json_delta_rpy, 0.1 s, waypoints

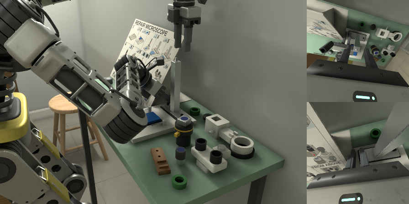R 485 -34 48, 72 5 -69, 8 -100 1, 13. L 506 -91 251, 0 0 -100, 8 -100 0, 40. Base. Camera 78 -847 484, 36 82 -44, 92 -40 -1

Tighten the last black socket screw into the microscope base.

{"right": {"position": {"x": -12.8, "y": -2.0, "z": -1.9}, "rotation": {"roll": -0.3, "pitch": 0.4, "yaw": -0.2}}, "left": {"position": {"x": -0.3, "y": -0.8, "z": 0.2}, "rotation": {"roll": 0.1, "pitch": -0.2, "yaw": 0.0}}, "base": {"forward": -0.4, "left": -0.2, "turn_left": 0.0}}
